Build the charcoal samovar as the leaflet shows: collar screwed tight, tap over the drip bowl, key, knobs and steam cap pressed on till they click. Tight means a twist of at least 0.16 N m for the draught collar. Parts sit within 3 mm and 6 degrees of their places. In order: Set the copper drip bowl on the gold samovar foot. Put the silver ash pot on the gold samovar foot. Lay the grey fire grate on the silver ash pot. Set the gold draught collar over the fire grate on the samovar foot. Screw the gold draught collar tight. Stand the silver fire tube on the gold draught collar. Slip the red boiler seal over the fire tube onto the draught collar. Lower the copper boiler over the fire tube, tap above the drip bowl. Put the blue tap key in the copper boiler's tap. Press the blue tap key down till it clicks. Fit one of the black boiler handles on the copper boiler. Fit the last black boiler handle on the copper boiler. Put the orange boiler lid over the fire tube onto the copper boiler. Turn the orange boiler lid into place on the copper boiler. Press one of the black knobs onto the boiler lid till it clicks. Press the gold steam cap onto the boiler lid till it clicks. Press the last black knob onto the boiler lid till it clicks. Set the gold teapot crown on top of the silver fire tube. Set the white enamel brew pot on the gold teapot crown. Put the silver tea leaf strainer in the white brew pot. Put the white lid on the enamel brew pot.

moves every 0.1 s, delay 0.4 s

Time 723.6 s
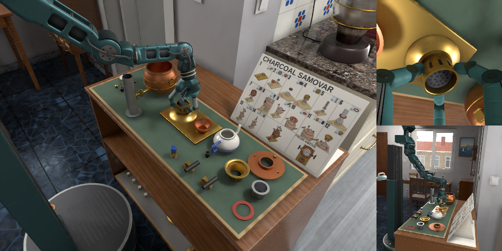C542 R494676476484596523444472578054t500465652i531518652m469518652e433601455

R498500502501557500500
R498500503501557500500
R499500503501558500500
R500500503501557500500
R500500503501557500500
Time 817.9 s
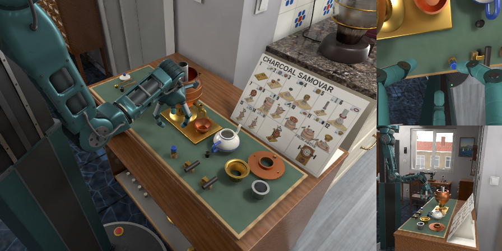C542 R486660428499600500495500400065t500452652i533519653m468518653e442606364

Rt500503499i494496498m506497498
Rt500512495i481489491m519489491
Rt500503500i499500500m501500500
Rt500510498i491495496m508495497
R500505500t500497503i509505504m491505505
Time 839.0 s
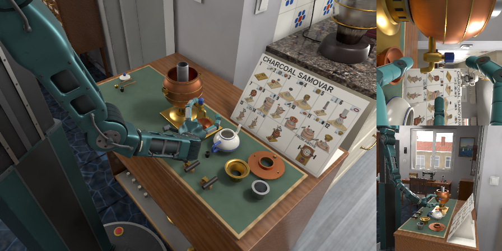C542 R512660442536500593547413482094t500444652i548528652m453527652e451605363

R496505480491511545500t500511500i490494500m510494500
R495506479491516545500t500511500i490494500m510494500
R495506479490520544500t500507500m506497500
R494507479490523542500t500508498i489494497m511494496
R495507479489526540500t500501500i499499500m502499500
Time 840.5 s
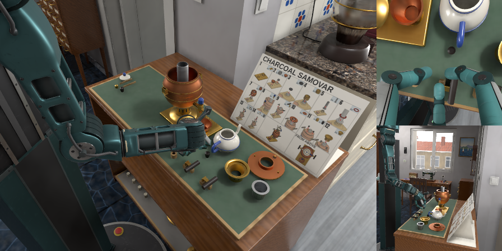C542 R504672410513594531525527407024t500477651i517510650m484509650e440607357

R498501496495510502500
R499501498
hold
hold
hold
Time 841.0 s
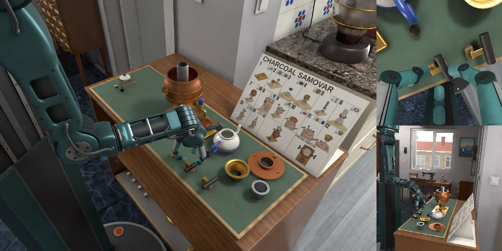C542 R502675402501600502469502405035t500473653i522513653m478513652e437607356

R499511500
R499522500500499500500
R500522500
R501516500
R500509499
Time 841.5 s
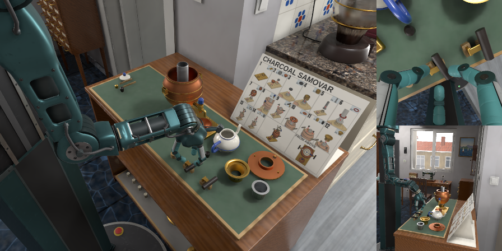C542 R502675402500600500465500406036t500473653i522513653m477513652e437607356

R499504499
hold
hold
Rt500504500i497498500m502499500
Rt500506500i495497500m504497500
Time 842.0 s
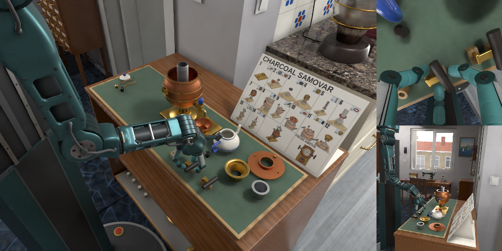C542 R502684401500600500466500406036t500473653i522513653m477513652e439607357

hold
Rt500506500i495497500m504497500
Rt500506500i495497500m504497500
Rt500506500i499500500m504497500
Rt500500499m505497500
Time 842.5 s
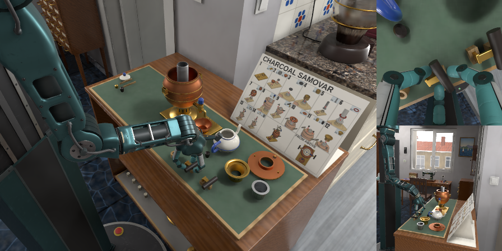C542 R501684401500600500466500406029t500478653i519511653m480512653e438607357

Rt500499499m505497499
R500498500i499499499m505497500
R500489500m505497500
R500480500t500503499i494496497m504498498
R500478500t500508497i487493494m510494494
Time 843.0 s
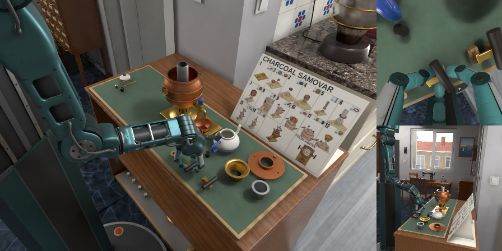C542 R501684401500600500466500406021t500483653i519511654m485509653e438607357

R500481500t500509496i485492493m511494492
R500489500t500508496m511494493
Ri486492493
Rt500508497
Ri485491493
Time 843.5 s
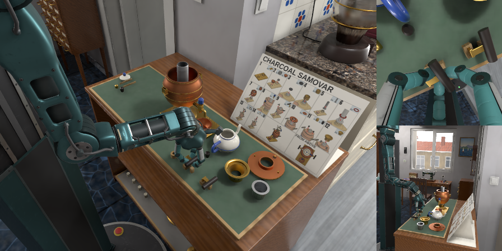C542 R501676401500600500466500406017t500484652i518510653m489507652e437607356

R501499501500499500500t500508496i485491492m511494493
R503498505500491500500i484491492
R506496510500480500500t500509496m512493493
R511495517500467500500t500509496
R513494522500457501500i483490491m513493493
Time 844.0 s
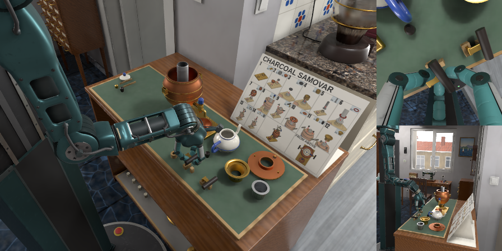C542 R501675401500600500466500406016t500484652i517510653m489506652e436607356

R515492525500452501500t500510495i482490490m514492492
R515491526500450501500i482490490
R514491526501450500500i482490490m514493492
R514490525501450499500i482490490
R513489524502450498500
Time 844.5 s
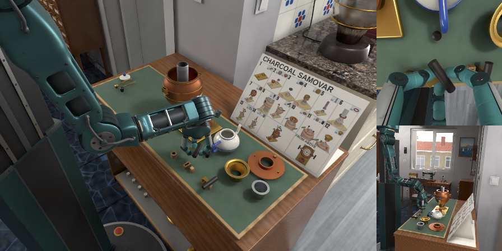C542 R506672409500600500520500402015t500485651i517510653m489506651e448606362

R512488523502450497500
R511488523503450496500
R510487522503450494500
R509485521502450493500
R508484521501450493500
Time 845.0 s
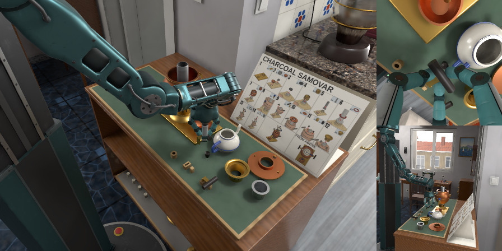C542 R514667423502600502591499458015t500485651i517510652m489506651e473594379

R506484520499451493500
R505484519498450492500
R504483518496450493500
R502482516494451494500
R499481515493450495500
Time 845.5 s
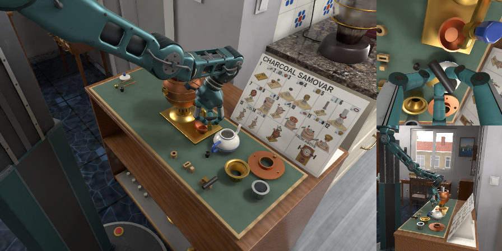C542 R519660434508599510587488548015t500485651i517510652m489506651e483578395

R495481513493450496500t500511495i481490490m513493493
R489480511493451497500
R483478508493451497500
R475477503494454497500
R468476500495456497500
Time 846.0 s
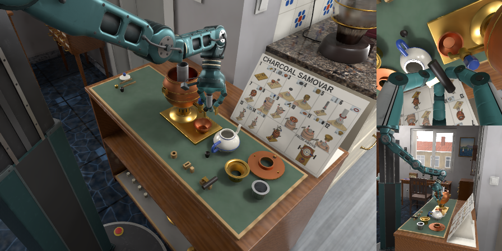C542 R520650443508599510512489599015t500485651i517510652m489506651e477574406

R459477500497460497500
R450480501498464498500i481490490m513494493
R443486506498470499500i481490490m513494493
R442492514498477500500i481490490m513494493
R448500521497486502500i481491490m513494493
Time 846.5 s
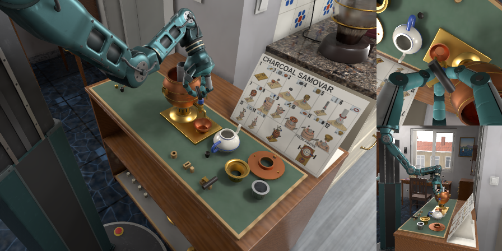C542 R508638446507600505433501574015t500485651i517510652m489506652e461588401

R457506526495494503500i481491490m513494493
R471508524495499504500i481491490m513494493
R483507518497501504500i481491490m513494493
R492504510498501503500i481491490m513494493
Ri480491490m513494493
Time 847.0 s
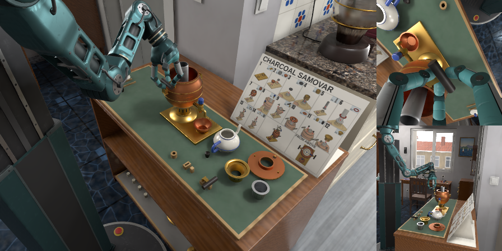C542 R479633453506600504408504539015t500485651i517510652m489506652e445596396

Ri480491490m513494493
Ri480491490m513494493
Ri480491490m513494493
R500503501501501499500i480491490m513494493
R500508501501502499500i480491490m513494493
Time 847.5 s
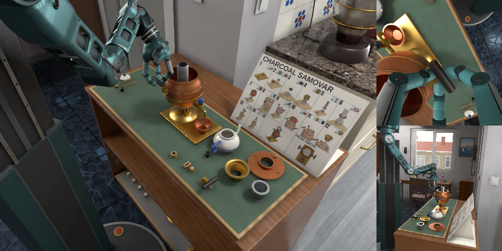C542 R473636460502600498408502540015t500485651i517510652m489506652e443591404

R500510500i480491489m513494493
R500509500i480491489m513494493
R500506499i480491489m513494493
Ri480491489m513494493
Ri480491489m513495493
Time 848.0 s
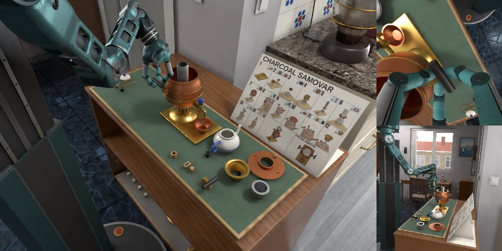C542 R473638460502600499409502541015t500485651i517510652m489506652e442591403

Ri480491489m513495493
Ri480491489m513495493
R500503500i480491489m513495493
R500508501499500499500i480491489m513495493
R500510501i480491489m513495493
R500508500i480492489m513495493
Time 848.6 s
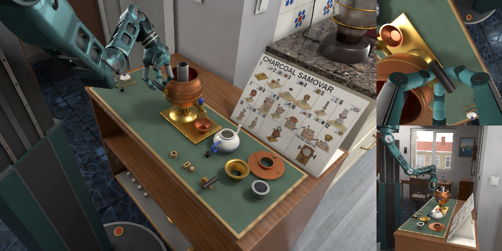C542 R473640459502600499409502541015t500485651i517510652m489506652e442592403

R501505500i480492489m513495493
Ri480492489m513495493
Ri480492490m513495494
Ri480492490m513495494
Ri480492490m513495494
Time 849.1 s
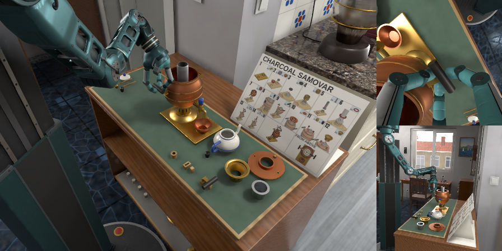C542 R473644460503600498409504541015t500485651i517510652m489506652e442591403

Ri480492489m513495493
Rt500507497i486495494m508497496
Rt500502499i497499499m502499499
Rt500499500i501500500m499500500
Rt500498500m499501500
Rt500498500i501501500m498501500
Rt500498500m498501500
Rt500493500i506503499m491505500
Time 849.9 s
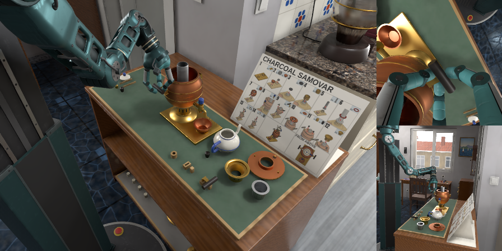C542 R473644460503600498409504541016t500485651i517510653m489507652e442591403

Rt500492500m488507500
Rt500494501i505503500m487507500
Ri501501500m495503500
R500497500i499499500
R499487500t500499500m502499500
R501479499500499500500
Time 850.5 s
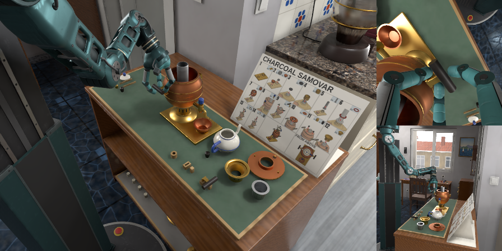C542 R473644460503600498409504541030t500477652i522513652m481511652e442591403

R505480495501496500500
R513486487502493500500
R523496476502489499500
R531506465502489499500
R532515456501497500500
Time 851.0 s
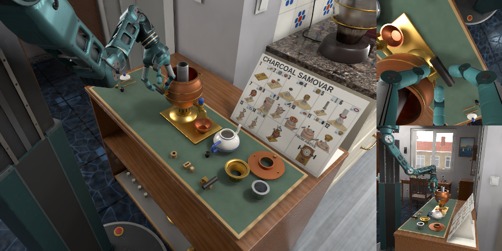C542 R473639460503600499409503541037t500474652i523513652m477514652e442591403

R531522450499506501500
R527527449498512502500
R525529450498515501500
R525530451499515500500
R525531450500514500500
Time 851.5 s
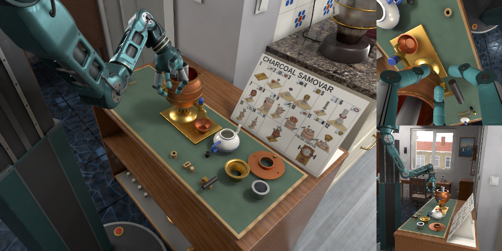C542 R485639445503600502404503528036t500474652i523513652m477513652e445599389

R525531449500514500500
R524531449500515500500
R524531450500515500500
R523530452500514500500
R522527457500513500500
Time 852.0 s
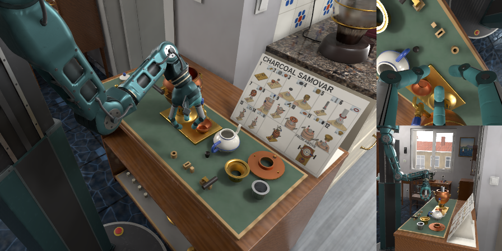C542 R499654418501600500414501551036t500474652i523513652m477513652e446604373

R518522465499511500500
R513515475499508499500
R508509485
R504504493500502499500
hold
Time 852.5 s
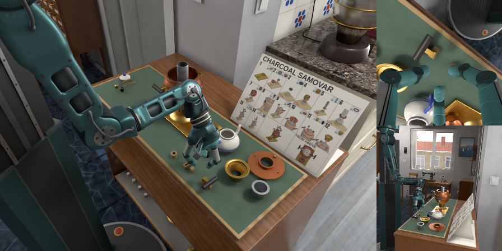C542 R512671392499600501430499572036t500474652i523513652m477513652e447606365

hold
R500510501499500500500
R500521501
R501521500
R501516500
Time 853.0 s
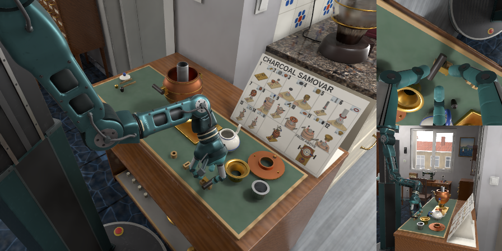C542 R516675384500600501437499577036t500474652i523513652m477513652e449605364

R500508500
hold
hold
R500500500t500505500i496498500m503498500
hold
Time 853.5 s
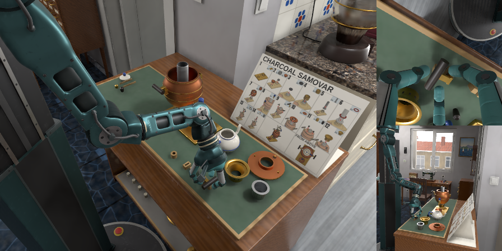C542 R516683384500600500437500577036t500474652i523513652m477513652e451605365

Rt500505500
Rt500505500i496498500m503498500
Rt500505500i496498500m503498500
Rt500499500m503498501
Rt500499499i496498500m503498500
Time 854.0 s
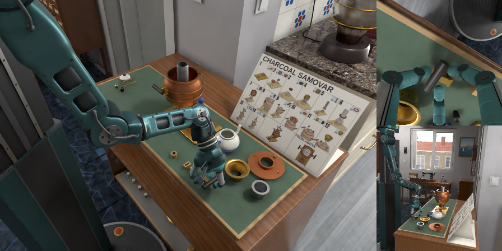C542 R516684384500600500436500577031t500477652i521512652m479512652e451605365

Ri501500500m504498500
Rm505497500
hold
R500495500m502499500
R500485500t500505498i493496497m505497497
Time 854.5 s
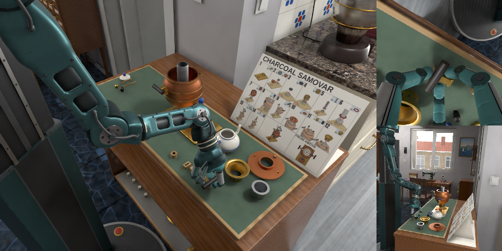C542 R516684384500600500437500577024t500478653i516510652m483510653e451605365

R500478500t500510496i487493494m511494493
R500478500t500514494i483490491m515491490
R499485500i488493493m513492492
R500493500i489493494
Ri489493494m512492493
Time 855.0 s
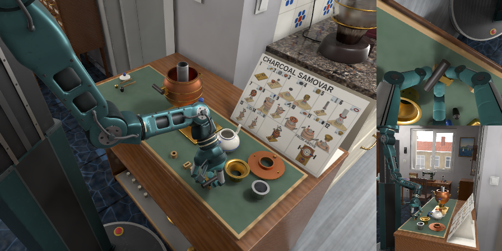C542 R516681384500600500437500577021t500478652i517510652m486508653e450605365

Ri489493494m511492493
Ri489493494m511492493
R500495503i489493494m511492493
R499487509500498500500i489492494m511492493
R499475517500495500500i490492494m511491493
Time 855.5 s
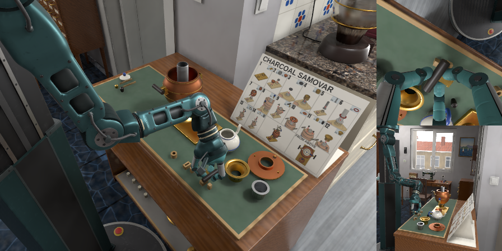C542 R516674384500600500437500577016t500479652i513508651m489507651e449605364

R499464524500493500500t500514494i490492494m511491494
R499457529500492500500i490492494m510491494
R498454532500491500500i490492494m510491493
R498452533500490501500t500513494i490492494m510490493
R498451533500490501500i490492494m510490493
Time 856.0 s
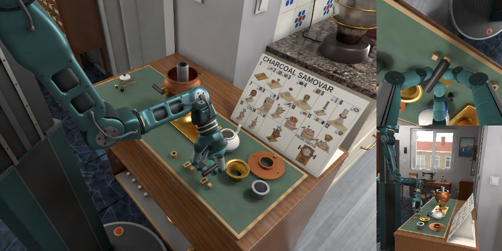C542 R516669388500600500434500575016t500479652i513508651m489507651e449605365

R499452532500491500500i490491494m510490493
R499452532500491500500i490491494m510490493
R498456530500492500500i490491494m509490493
R498462525500494501500i490491494m509490493
R498470519500496501500i491491494m509489493
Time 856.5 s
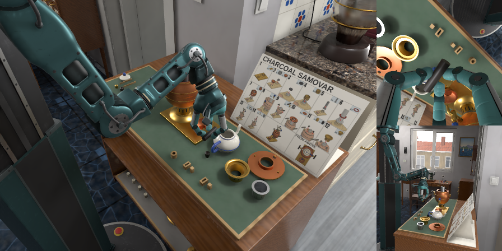C542 R515644405501600500422500563016t500480652i513508651m489507651e453603373

R499480513i491491495m509489494
R499489507500499500500t500514494i491491495m509489494
R500495502i491491495m509489494
Ri491490494m509489493
R500500500i491490494m509489493
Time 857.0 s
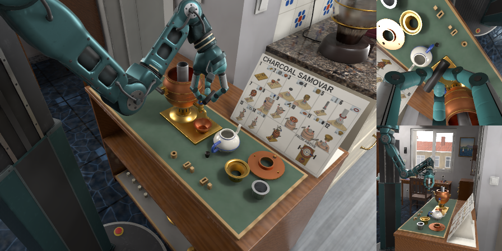C542 R514622420501600500415501552016t500480652i513508651m489507651e460597386

Ri491490494m509489494
Ri491490494m508489494
Ri491490494m508489494
R500503499i492490494m508489493
R500508499i492490494m508488493e500508500
R500513500i492490494m508488493e501514501
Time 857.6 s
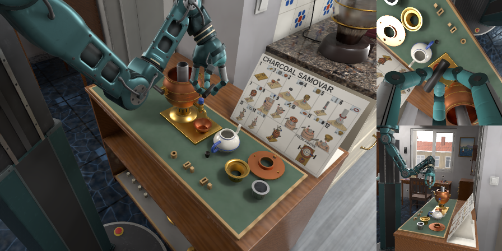C542 R514619422501600500414501552016t500480652i513508651m489507651e461595388

R500517500i492490495m508488494e501519501
R500521500i492490495m507488494e500521500
R500526500i492490495m507488494e499523498
R500526500t500514493i492490494m507488494e499522499
R500522500i492490494m507488494e500521500
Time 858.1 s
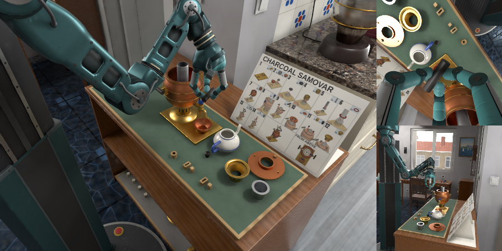C542 R514623421501600500414501552016t500480652i513508651m489507651e461599388

R500521500i493490494m507488494e500521500
R500520500i493490495m507488494e501521500
R500520500i493490495m507488494e500521500
R500521500i493490495m507488494e500521500
R500522500i493490495m507488494e500521500
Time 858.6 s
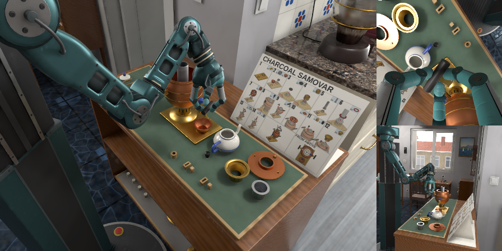C542 R514636421500600500414501552016t500480652i513508651m489507651e461610387

R500520500i493490495m507488494e501521500
R500519500i493490495m507488494e501521500
R500520500i493490495m507488494e501521500
R500522500i494490495m507488494e500521499
R500520500i494490495m507488494e500520500
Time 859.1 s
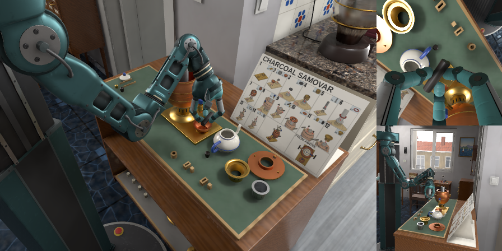C542 R514648421501600500414501552016t500480652i513508651m489507651e461622387

R500519500i494490495m507488494e500520500
R500519500i494489495m507488494e501520500
R500520500i494489495m507488494e500521500
R500521500i494489495m507488494e500521500
R500519500i494489495m507488494e501521500
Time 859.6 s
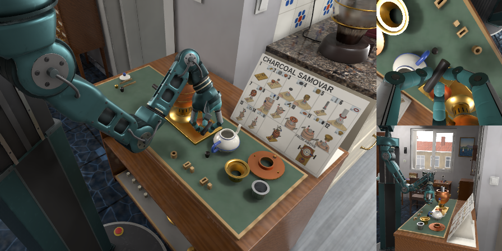C542 R514659421501600500414501552016t500480652i513508651m489507651e461633387

R500514500i494489495m507489494e502519502
R500509500i494489495m507489494e502513502
Ri494489495m507489494
Ri495489495m507489494
Ri495489495m507489494
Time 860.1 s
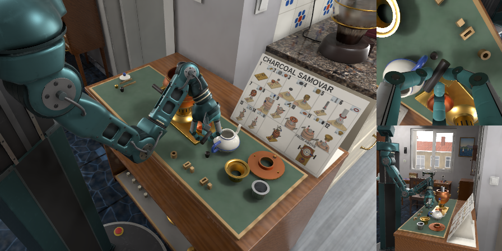C542 R514670422501600500414501552016t500480652i513508651m489507651e461644387

Ri495489495m507489494
Ri495489496m507489495
R500499501500499500500i495489496m507489495
R502491507500493499500i495489496m507489495
R505481516500486498500i495488495m507489494
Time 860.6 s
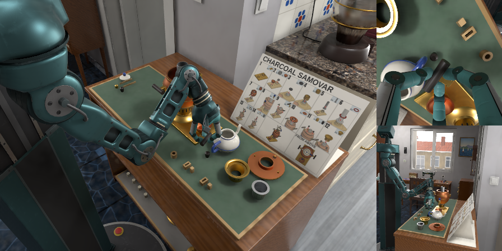C542 R514671422501600500414501552016t500480652i513508651m489507651e461647388

R509469526500479498500i495488495m507489494
R511459534500474499500i495488495m507489494
R511454538499473500500i495489496m507489495
R509453541499474501500i495489496m507489495
R508457546499475501500i495489496m507489495
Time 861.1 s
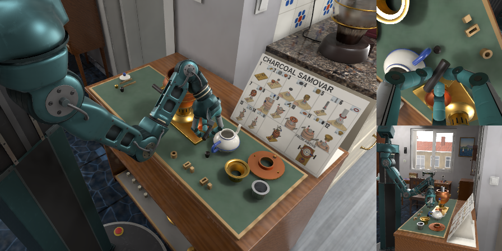C542 R515665426502600500408502539016t500480652i513508651m488507651e462646390

R507463551500477500500i495489496m507489494
R506472556500478499500i495489496m507489494
R504480560501478499500i495489496m507489494
R501486563501478499500i495489496m507489495
R498491562501478498500i495489496m507489495
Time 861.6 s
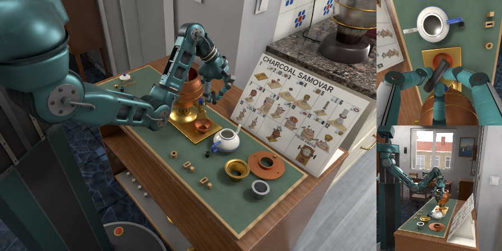C542 R521642449502600498400502491016t500480652i513508651m488507651e472630406

R489498555501480498500i495489496m507489495
R483503546500482499500i495489496m507489494
R483505532500486500500i495489496m507489494
R486505518501491500500i495489495m507489494
R493504507i495489495m507489494
